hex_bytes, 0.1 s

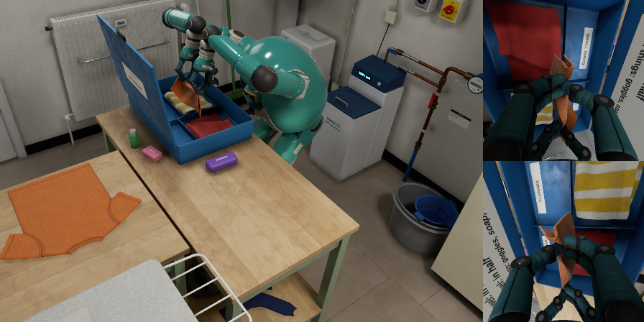R -201 919 1621, -23 96 -15, 80 28 53, 0, tips 0 -7 143, 12 7 144, -12 6 144. L -139 916 1527, -23 96 -15, -80 -28 -53, 0, tips 0 4 142, 12 -5 144, -12 -6 144. Base. Camera 1925, 3 64 77, 100 -4 0

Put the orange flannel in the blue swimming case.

800800800800800800FED800800800800800800800800800800800800800800800FFF8008008008008008008008008007E4742803
